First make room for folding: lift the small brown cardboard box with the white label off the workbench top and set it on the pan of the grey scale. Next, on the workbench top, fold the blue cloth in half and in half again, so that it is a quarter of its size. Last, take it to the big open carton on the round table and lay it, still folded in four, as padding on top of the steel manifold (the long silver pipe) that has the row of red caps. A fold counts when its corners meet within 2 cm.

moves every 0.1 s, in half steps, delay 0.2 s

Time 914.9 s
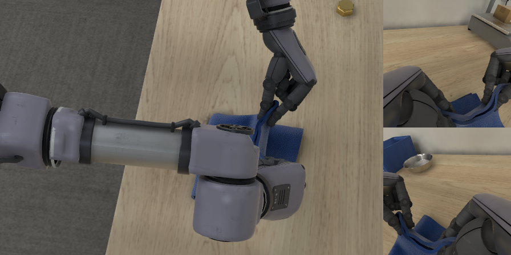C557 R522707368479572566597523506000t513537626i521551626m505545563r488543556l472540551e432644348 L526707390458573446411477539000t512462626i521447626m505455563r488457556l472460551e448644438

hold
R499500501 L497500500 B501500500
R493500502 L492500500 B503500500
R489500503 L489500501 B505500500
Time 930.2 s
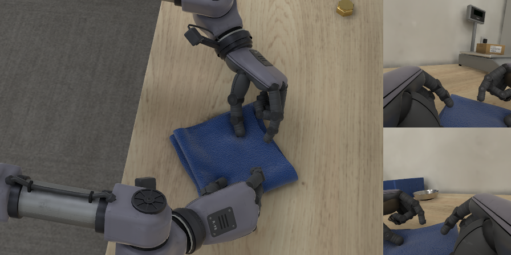C557 R514720368520566572594467503024t516519625i523574626m505543574r489540566l473537559e407671347 L521720391492567426413532539023t515480624i523427626m505457574r489460566l473462560e429670447

R507502504500494500500 L469500504499494501500
R506502505499494499500 L469500502500494500500t500504500
R506500505499494499500 L467502500500494500500
R506500505500494500500 L469502499500494500500
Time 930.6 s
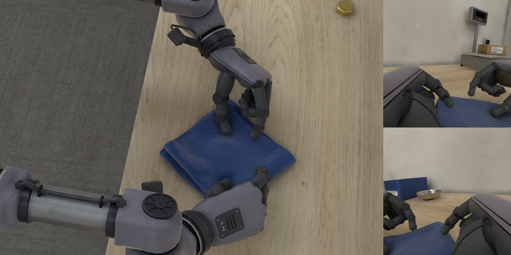C557 R515720368517566573594468507024t515520625i523574626m505543574r489540566l473537559e410670346 L515720393495566425412532535024t515481624i523427626m505457574r489460566l473462560e421671448

R505500507500494500500t499499500 L470502497500494500500
R503502508500494500500 L470500497500494500500
R503500511500494500500 L469500496500494500500t499502501
R504500514500494500500 L469502496500494500500
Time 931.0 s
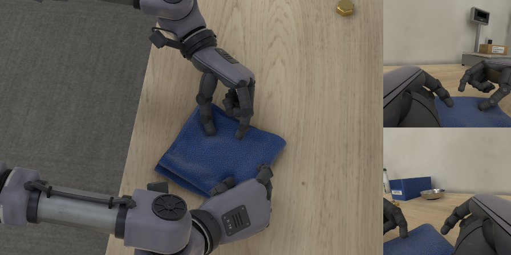C557 R516720369514566574594467511024t515520624i523574626m505543574r489540566l473537559e413670345 L509720392498567426410532531025t515482624i523427626m505457574r489460566l473462560e412672446

R498502514500494500500 L467502495500494500500
R485502511 L466502499
R472500507 L465500500t499502500
R465502506 L465500503
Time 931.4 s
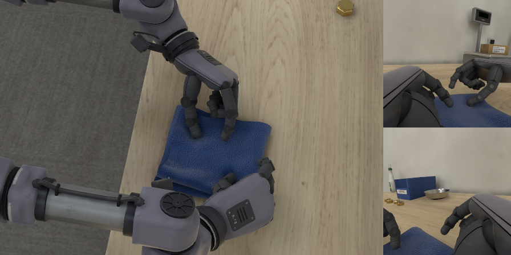C557 R517720372511566574593468516024t515520624i523574626m505543574r489540566l473537559e415669346 L503720392502567426409532527024t515481625i523427626m505457574r489460566l473462560e404671444

R468502506t499498500 L468502503
R479502502 L479502502
Rt500497500
hold
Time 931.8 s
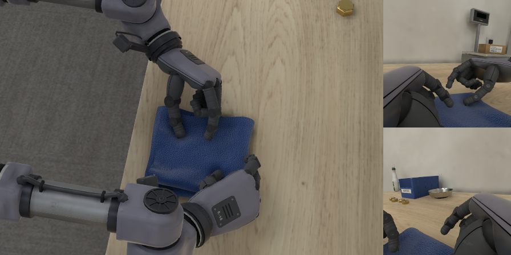C557 R511720373511566574593468516023t515521624i523574626m505543574r489540566l473537559e409670347 L496720392502567426409532526024t515481625i523427626m505457574r489460566l473462560e398670443

hold
L500500500
R503500500 L503500500 B499500500
R506500500 L506500500 B497500500
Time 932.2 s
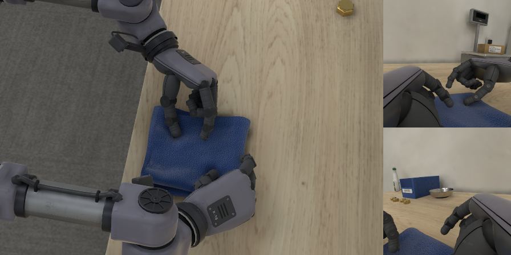C557 R510720373510566574593467516024t515520624i523574626m505543574r489540566l473537559e408671347 L495720392502567426409532526024t515481625i523427626m505457574r489460566l473462560e397670444

R510500498t499497501 L510502498 B495500500
R513502498 L513502498 B493500500
R517502496 L517500496 B491500500
R520502496t499498500 L520500496t499502499 B489500500
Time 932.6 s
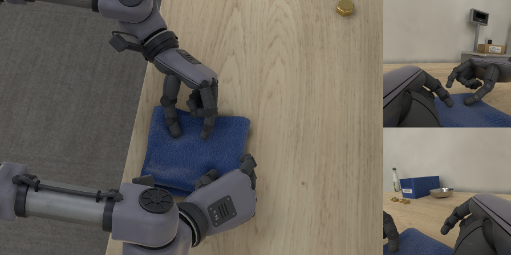C557 R510720373510566574593468516025t515519624i523574626m505543574r489540566l473537559e409670347 L495720392502567426409532526024t515481625i523427626m505457574r489460566l473462560e397670444

R522500496 L524502495t499501499 B487500500
R525500496 L527502494 B486500500
R529500494t499498500 L528500496 B485500500
R529502494 L530500497 B484500500
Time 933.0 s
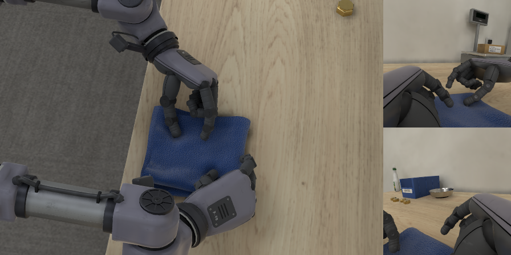C557 R510720373510566574593468516024t515519625i523574626m505543574r489540566l473537559e409669347 L495720392502567426409532526025t515481624i523427626m505457574r489460566l473462560e397671444

R531500496 L532500494t500501501 B483500500
R531500496 L532500494 B483500500
R532502494 L532500494 B483500500
R532502494 L532500494 B483500500
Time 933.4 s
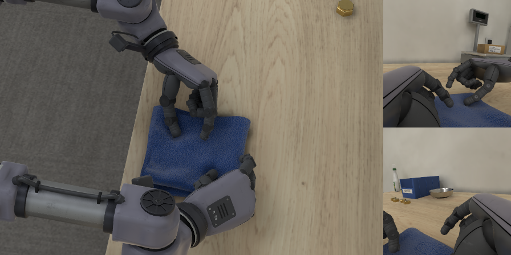C557 R510720373510566574593468516024t515519624i523574626m505543574r489540566l473537559e409667346 L495720392502567426409532526024t515481624i523427626m505457574r489460566l473462560e396671445

R531500496 L529500494 B484500500
R528500496 L528502496t499501500 B485500500
R527500494 L528500496 B486500500
R524502495 L525500496 B487500500
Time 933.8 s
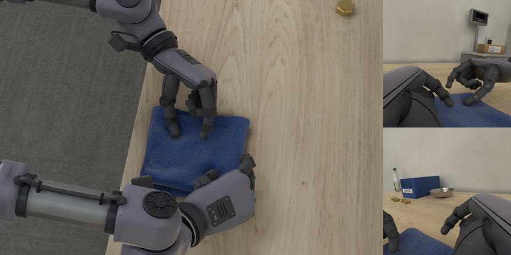C557 R510720373510566574593467516024t515519624i523574626m505543574r489540566l473537559e411664345 L495720392502567426409532526024t515481624i523427626m505457574r489460566l473462560e396671445

R520502496 L520502496 B489500500
R518500498 L518500498 B490500500
R514500499 L513500498 B492500500
R510502498 L510500498 B494500500
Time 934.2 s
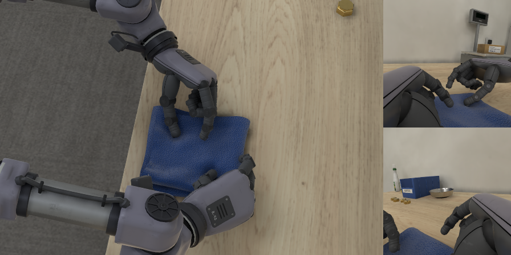C557 R510720373510566574593468516024t515519624i523574626m505543574r489540566l473537559e412661344 L495720392502567426409532526024t515481624i523427626m505457574r489460566l473462560e397671446

R506502500 L504502498 B497500500
hold
R500500500
L500500500
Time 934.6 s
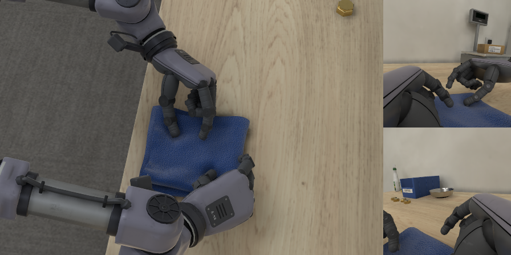C557 R510720373511566574593468516024t515519624i523574626m505543574r489540566l473537559e413658344 L494720392502567426409532526024t515480624i523427626m505457574r489460566l473462560e396671446

Lt499502501
hold
Lt499502500
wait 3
Lt499501500
R500500503 L496500499
R499500507500498500500 L489500498499500499500
R493500510 L480502495
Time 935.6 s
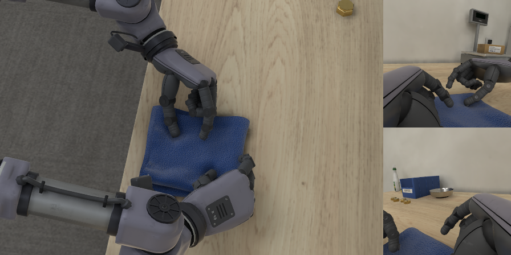C557 R510720373511566574593468516024t515519624i523574626m505543574r489540566l473537559e413658344 L495720392502567426409532526024t515481624i523427626m505457574r489460566l473462560e396671446

R486502509t499499500 L473502497t500501500
R478502510 L469502499
R472502507 L466502502
R469502507 L468502503
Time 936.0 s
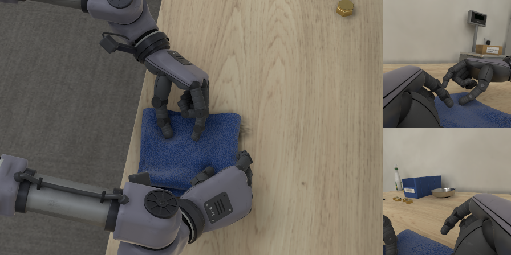C557 R508720374510566574593468517024t515519624i523574626m505543574r489540566l473537559e412659345 L491720392502566425409532526023t515480624i523427626m505457574r489460566l473462560e393671446

R469502504 L469500504
R475500504 L475500504t500502500
R480500504 L480500501
R489502503 L490502499t500503501
